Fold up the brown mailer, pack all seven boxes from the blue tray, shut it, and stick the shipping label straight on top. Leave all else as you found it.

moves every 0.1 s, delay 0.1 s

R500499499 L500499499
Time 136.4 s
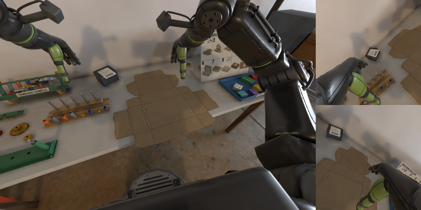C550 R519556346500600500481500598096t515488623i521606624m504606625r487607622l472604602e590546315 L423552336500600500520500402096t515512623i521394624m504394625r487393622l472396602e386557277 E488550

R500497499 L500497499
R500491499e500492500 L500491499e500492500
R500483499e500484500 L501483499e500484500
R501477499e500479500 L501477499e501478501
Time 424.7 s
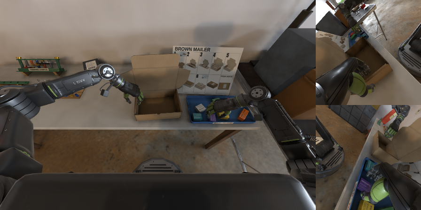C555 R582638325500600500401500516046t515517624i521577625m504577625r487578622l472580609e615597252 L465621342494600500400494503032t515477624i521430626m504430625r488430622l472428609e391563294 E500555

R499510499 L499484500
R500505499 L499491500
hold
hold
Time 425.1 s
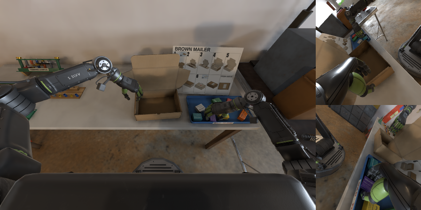C555 R581643325500600500401500516046t515517624i521577625m504577625r487578622l472580609e614598251 L465616343494600500400494502032t515477624i521430626m504430625r488430622l472428609e391561294 E500555

hold
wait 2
L499499497
hold
hold
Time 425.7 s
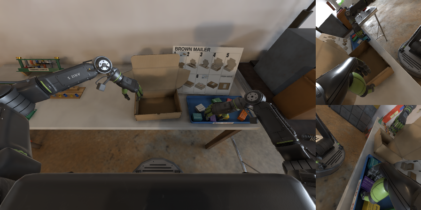C555 R582642325500600500401500516046t515517624i521577625m504577625r487578622l472580609e614598251 L465616342494600500400494503032t515477624i521430626m504430625r488430622l472428609e390561294 E500555

hold
Rt500505500i500490500m500490500r500490500l500489500 L496497499500496493500
L492494499499493487500
Ri500495500m500495500r500495500l500495500 L488492498499491485500
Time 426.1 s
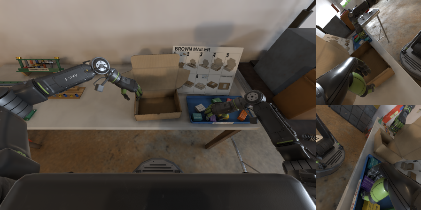C555 R581643325500600500401500516035t515520624i521570626m504570625r487570622l472572609e614598251 L464615342504600499400504497032t515477624i521430626m504430625r488430622l472428609e387562290 E500555

Rt500503500i500497500m500497500r500497500l500498500 L488492498500491485500
Rt500505499i500497499m500499499r500495500l500495500 L488492498500491486500
R500497500t501511498i500493498m500497499 L489492498500490486500
R500487500t501517497i500491498m500497499r500497499 L489492498501490487500
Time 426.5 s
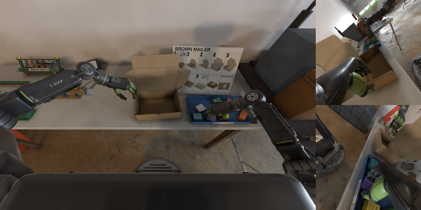C555 R582642325500600500401500516032t516521624i521568625m504568625r487567622l472567609e615597251 L460611342525597501405525483032t515477624i521430626m504430625r488430622l472428609e380565280 E500555

R500476499500499500500i500492498r501497499 L489492498501490488500
R500467498t500517496i500490498m500495499l500498500 L489492497500490489500
R499461499500499500500 L488493497500489489500
R499459500r500497499 L489493498500489489500
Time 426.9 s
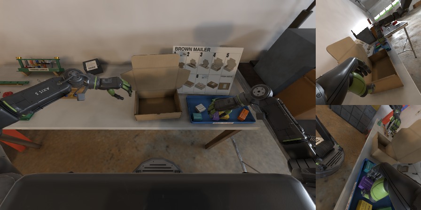C555 R581629325500600500401500514030t516523624i521568625m504568625r488567622l472564609e617593253 L456608341541591507414541469032t515477624i521430626m504430625r488430622l472428609e374566271 E500555

R498461500500499500500t500516496 L490492498500489490500
R489466500500498500500 L490491498501490491500
R478472501500497500500t500515497i499491498m500496499 L490491499501490492500
R468481503500497500500t499515497 L490492499500489493500
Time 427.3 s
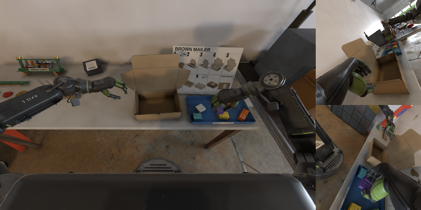C555 R577615325500600500401500512030t516522624i521567626m504567625r487567622l472564609e618590258 L452604341552584515427552456032t515477624i521430626m504430625r488430622l472428609e371565263 E500555

R464488504500497500500t499514497 L491492499500489493500
R462493504500497500500i500492498m501497499r500498499 L491491500500489493500
R462496505500497500500t499513497 L492491500500490494500
R461498504500497501500t499512497 L492491501500490494500
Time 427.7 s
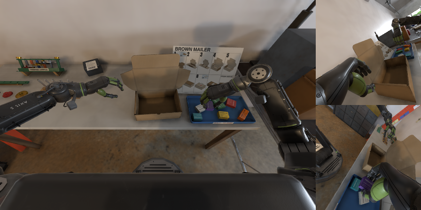C555 R561611328501600500400501507030t515522624i521567626m504567625r487567621l472564609e612593268 L448600342557579523441559445032t515477624i521430626m504430625r488430622l472428609e368563256 E500555

R461499504500497501500i500493498r500499500 L492491501500490495500
R462499504501497500500 L492491501499489496500
R461499504501497500500t500514497i500493498 L492491501499489496500
R462499503500497501500t500516497i500492498r501497499 L493491501499490496500
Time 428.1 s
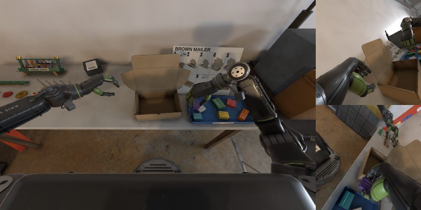C555 R546611329501600500400501503031t515522624i521567625m504567625r487567622l472564609e606595275 L445597343558576531453562437032t515477624i521430626m504430625r488430622l472428609e367561252 E500555

R462499503500498501500t501517496i500491498m500496499 L493491501499491497500
R462499504501498500500 L493491502499491497500
R462499503501497500500r500498499 L494490502499490498500
R462500503500497501500t500515497 L494490502498490498500
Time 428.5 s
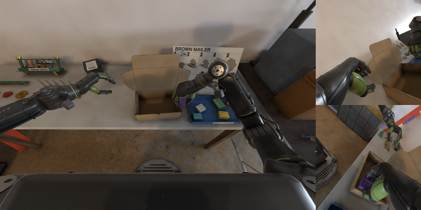C555 R526611332500600500400500498030t515522624i521567626m504568625r488567622l472564609e593598285 L441593345556574539467562429032t515477624i521430626m504430625r488430622l472428609e366558248 E500555

R463502503500497501500 L494489502498491498500
R466505504501497500500 L494490502498492499500
R468508503501498500500t500514497i499492498m500497499r500499500 L495490501498493500500
R473515503500498501500 L494490502498492500500
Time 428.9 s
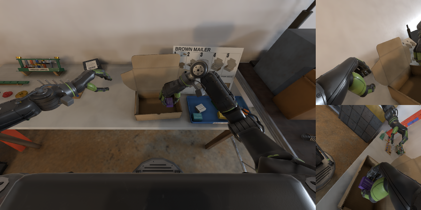C555 R511614334500600500400500494030t515522624i521567625m504568625r488567621l472564609e582599291 L438590346552573543478561424032t515477624i521430626m504430625r488430622l472428609e366553246 E500555

R480524502500498501500 L494489502497492500500
R489532501 L494490502497492500500
R497536500e495515487 L495490502497493500500
R501536499 L495490503497493500500
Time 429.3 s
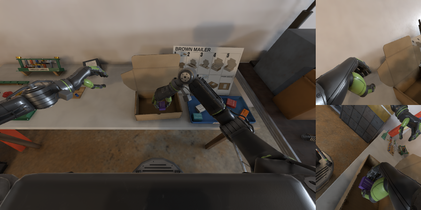C555 R505627335500600500400500493031t515522624i521567625m504568625r487568622l472564609e577604289 L435586348547575546488557419032t515477624i521430626m504430625r488430622l472428609e366551245 E500555

R502534499 L494490504497493500500
R501528500 L495490504497493499500
R501520499 L496489505496494499500
R501511499 L498492503497496499500
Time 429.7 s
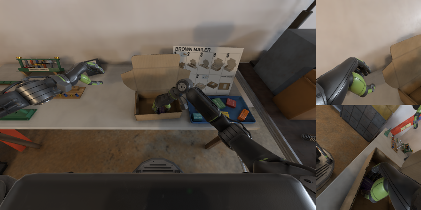C555 R505640335500600500400500493031t515522624i521567625m504568625r487568622l472564609e576607285 L432582350543577546497553415032t515477624i521430626m504430625r488430622l472428609e366551246 E500555

R501504499 L499496501
hold
hold
hold
hold
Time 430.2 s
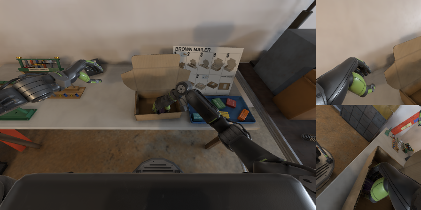C555 R505641334500600500400500493031t515522624i521567625m504568625r487568622l472564609e577608284 L431581350543577546498552415032t515477624i521430626m504430625r488430622l472428609e366551246 E500555

L502498499
R502498500
L502498499
hold
R501499499
hold
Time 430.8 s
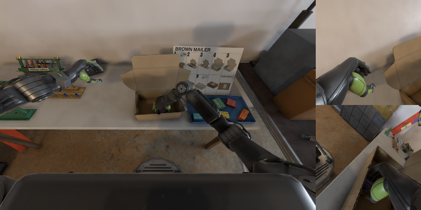C555 R505641335500600500400500493031t515522624i521567625m504568625r487568622l472564609e577608284 L432581350543577546498552415032t515477624i521430626m504430625r488430622l472428609e366551246 E500555

Rt501509499i500495499m500498500 L501498500500499500500
Rt500502500i500499500m500499500r500499500 L500495503498497499500
Rt500499500i500502500m500502500r500502500l500502500 L500492507496496498500
Rt500497500i500504500m500504500r500504500l500504500 L503493509495496497500
R501495499t500494500i500508500m500508500r500509500l500509500 L506496509494497497500
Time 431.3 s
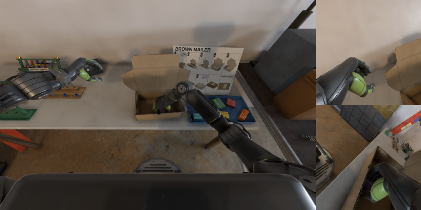C555 R505641335500600500400500493034t515520624i521569626m504569625r487569622l472565609e577608284 L431579353543578545503549413032t515477624i521430626m504430625r488430622l472428609e366551249 E500555

R501483499t500486500i500516500m500515500r500512500l499521500 L508498509493498496500
R501470499t500490500m500513500r500512500 L509499509493499496500
R500460499r500509500l501511499 L510500508492499496500
R502456499500501500500l501503500 L510500508491500496500
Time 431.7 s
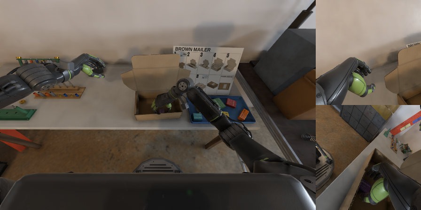C555 R505632334500600500400500493061t515509625i521584626m504584625r487583622l471586609e577605288 L435580357546580538508538408032t515477624i521430626m504430625r488430622l472428609e368552256 E500555

R509457500500504500500l501502500 L510500508491500495500
R518462502500508500500 L510501508491500495500
R526474503500513500500 L510500508491500495500
R532486504499517500500 L509500508490501494500
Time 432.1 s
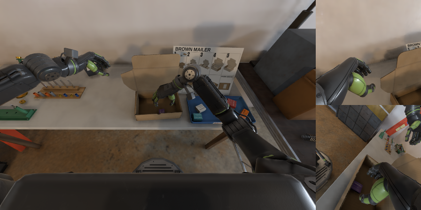C555 R509617335500600501400500499062t515508624i521586626m504585625r487586622l472588609e580601290 L439580360552581528510526404032t515477624i521430626m504430625r488430622l472428609e369552262 E500555

R535494505499518500500 L508501508490502494500
R535496505500518500500 L507501507489502494500
R534497505500518500500 L506500506489502494500
R534498505500518500500 L504499504491502494500
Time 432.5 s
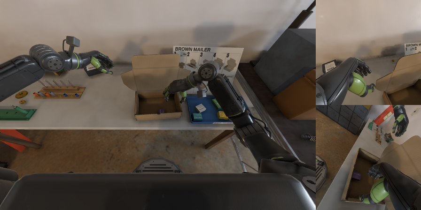C555 R525613337500600500404500529062t515508624i521586626m504585625r487586622l472588609e593600283 L442581363561579511509507401032t515477624i521430626m504430625r488430622l472428609e373552271 E500555

R535499505500517500500 L502499501495501497500
R535499505500517500500
R534498505500518499500e515500484 L501499499500500500500
R534498504500518499500
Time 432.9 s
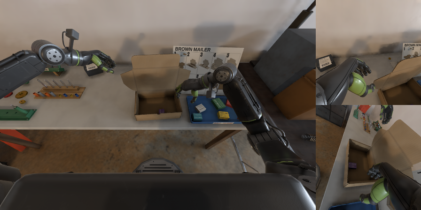C555 R540612340500600500415500553062t515508624i521586626m504585625r487586622l472588609e601599275 L443581364564577505508500400032t515477624i521430626m504430625r488430622l472428609e373552272 E500555

R535499505500518500500
R534500505500517500500
R534501506500518500500
R534501506500518500500
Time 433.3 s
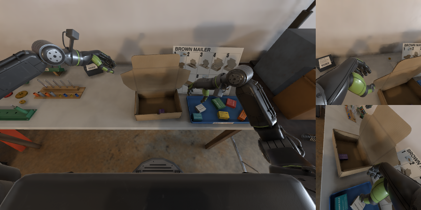C555 R555612342500600500433500574062t515508624i521586626m504585625r487586622l472588609e607598268 L443581364564577505508500400032t515477624i521430626m504430625r488430622l472428609e373552272 E500555

R534502505500518500500
R534503505500518499500
R534504505500517499500
R534504505500517500500
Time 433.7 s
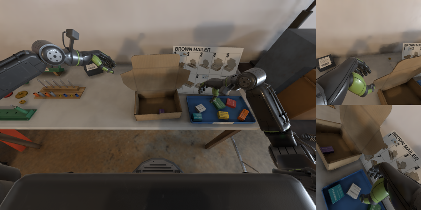C555 R570614345500600500455500589062t515508624i521586626m504585625r487586622l472588609e611597262 L443581364564577505508500400032t515477624i521430626m504430625r488430622l472428609e373552272 E500555

R534505505500518500500
R534505505500518499500
R534505505500518499500e501502493
R534505506500518500500
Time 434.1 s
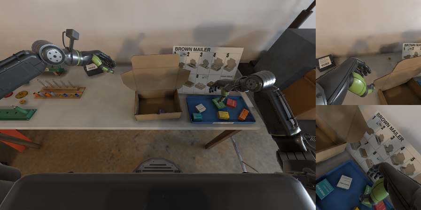C555 R584616348500600500481500598062t515508624i521586626m504585625r487586622l472588609e613597258 L443581364564577505508500400032t515477624i521430626m504430625r488430622l472428609e373552272 E500555

R533507505500518500500
R534506505500518499500
R534506505500518499500
R533506505500517500500
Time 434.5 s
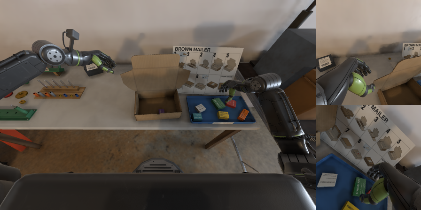C555 R599619350500600499508501600062t515508624i521586626m504585625r487586622l472588609e613597257 L443581364564577505508500400032t515477624i521430626m504430625r488430622l472428609e373552272 E500555

R533507505501517500500
R534508505501518499500
R533510505500518499500
R529513504500516500500
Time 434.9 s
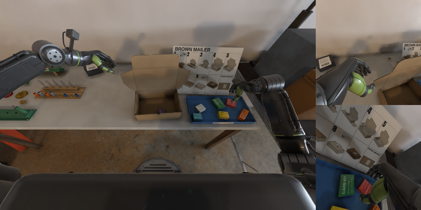C555 R614623353499600500534500594062t515508624i521586626m504585625r487586622l472588609e612598258 L443581364564577505508500400032t515477624i521430626m504430625r488430622l472428609e373552272 E500555

R521522503500511500500
R512528502500507499500
R504526500
R501521499
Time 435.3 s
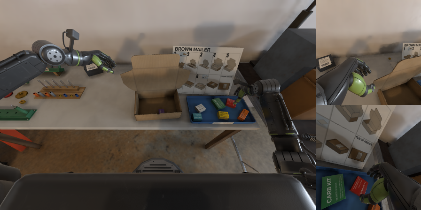C555 R622634354499600499548501588062t515508624i521586626m504585625r487586622l472588609e610601258 L443581364564577505508500400032t515477624i521430626m504430625r488430622l472428609e373552272 E500555

R499518499
R499515499
R500511499
R500507499
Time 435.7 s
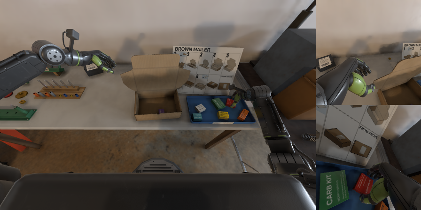C555 R622641354500600499548501588062t515508624i521586626m504585625r487586622l472588609e608603257 L443581364564577505508500400032t515477624i521430626m504430625r488430622l472428609e373552272 E500555

R500503499
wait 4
R499499499 L499499499
hold
hold
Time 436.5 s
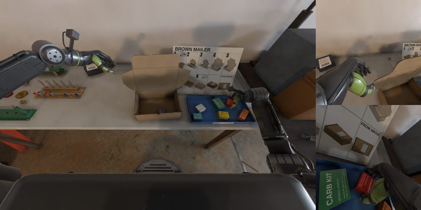C555 R622643354500600500548500588062t515508624i521586626m504585625r487586622l472588609e608603257 L443581364564577505508500400032t515477624i521430626m504430625r488430622l472428609e373552272 E500555

Rt500502500i500499500m500498500r500498500l500498500
Rt500505500i500490500m500495500r500495500l500495500
hold
Rt500504500i500496500m500495500r500495500l500496500
Rt500499500i500501500m500495500r500495500l500496500
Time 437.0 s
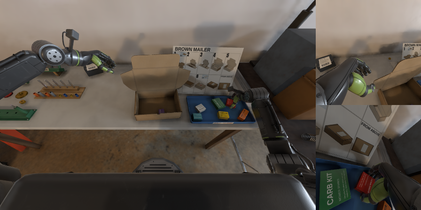C555 R622643354500600500548500588054t515511625i521579626m504580625r487580622l472583609e608603257 L443582364564577505508500400032t515477624i521430626m504430625r488430622l472428609e373552272 E500555

Rt500504500i500496500m500499500r500494500l500493500
Rt501512499i500492499
R500489499t501520497i500490498m500498499r500498500
R500476500500499500500t501519498m500497499r500498499
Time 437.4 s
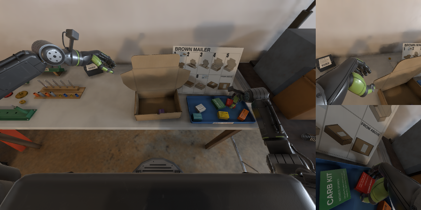C555 R622643354500600499548501588053t515511624i521578626m504579625r487577622l472576609e608603257 L443582364564577505508500400032t515477624i521430626m504430625r488430622l472428609e373552272 E500555

R500463500500498500500t500519497i500489498m500495499l500498500
R500456499500497500500
R496455499500497500500
R489457499500497500500t500518498
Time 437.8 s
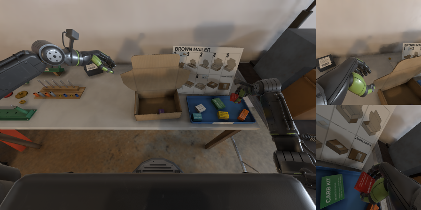C555 R621624354500600500545500589051t515512624i521578625m504579625r487578621l472574609e612598259 L443581364564577505508500400032t515477624i521430626m504430625r488430622l472428609e373552272 E500555

R477466498500496500500
R465477497500495500500
R457487496500495501500
R455491496500495501500
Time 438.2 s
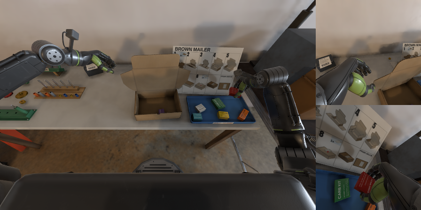C555 R608614353500600500539500592051t515512624i521578625m504579625r487578621l472574609e611597262 L443581364564577505508500400032t515477624i521430626m504430625r488430622l472428609e373552272 E500555

R455494496500495500500
R455495496500495500500
R455496496500495500500
R455497495500495500500
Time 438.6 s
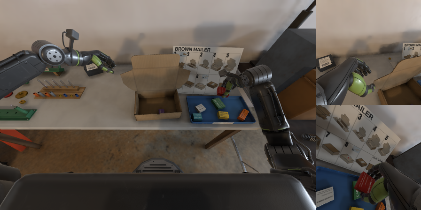C555 R588612352500600500532500595051t515512624i521578625m504579625r487578621l472574609e606600266 L443582364564577505508500400032t515477624i521430626m504430625r488430622l472428609e373552272 E500555

R455498495500495501500
R454499496499495501500
R454499496499495500500
R455499496500495500500
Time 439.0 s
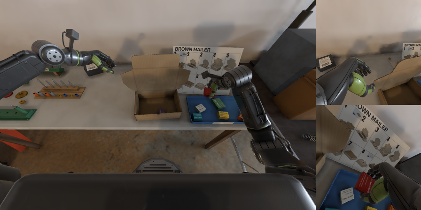C555 R568612350500600499525501597051t515512624i521578625m504579625r487578621l472574609e598604273 L443582364564577505508500400032t515477624i521430626m504430625r488430622l472428609e373552272 E500555

R455499496500495501500
R455499495500495501500
R455499495500495500500
R456499496500495500500
